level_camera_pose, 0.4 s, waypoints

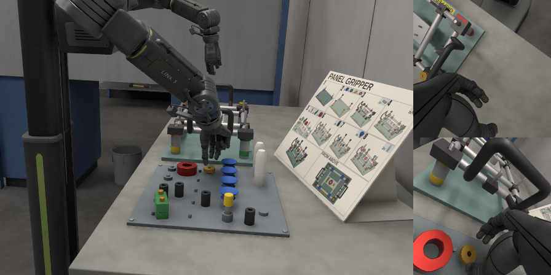R 24 322 920, 0 100 0, 40 0 92, 38, tips 13 14 104, 20 64 105, 5 65 105, -8 33 56, -18 33 50. L 33 161 1591, 23 69 68, 3 -71 71, 32, tips 12 -17 104, 20 -61 106, 5 -62 105, -8 -34 55, -18 -33 50. Base. Camera 364, 1 28 96, 100 -5 0
R506580480500600500540500592038t500500500i500500500m500500500r500500500l500500500 L508540648523569568503429571032t500500500i500500500m500500500r500500500l500500500 B500500500

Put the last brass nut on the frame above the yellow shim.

R506581480500600500540500592038
